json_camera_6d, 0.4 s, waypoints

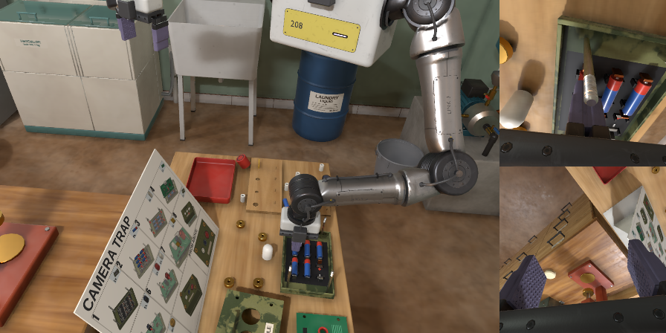R -246 -299 880, -4 78 63, 84 37 -40, 94. L 121 199 983, -4 78 63, 99 11 -7, 0. Base. Camera 803, 4 -78 -63
{"right": {"position": [-0.246, -0.299, 0.880], "rotation": [0.545, -0.509, 0.666, 0.837, 0.371, -0.402], "gripper": 0.094}, "left": {"position": [0.121, 0.199, 0.983], "rotation": [0.119, -0.621, 0.774, 0.992, 0.108, -0.066], "gripper": 0.000}, "base": [0.000, 0.000, 0.000]}

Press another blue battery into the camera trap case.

{"right": {"position": [-0.246, -0.299, 0.879], "rotation": [0.545, -0.509, 0.666, 0.837, 0.371, -0.402], "gripper": 0.094}, "left": {"position": [0.121, 0.197, 0.981], "rotation": [0.118, -0.622, 0.774, 0.992, 0.104, -0.068], "gripper": 0.000}, "base": [0.000, 0.000, 0.000]}
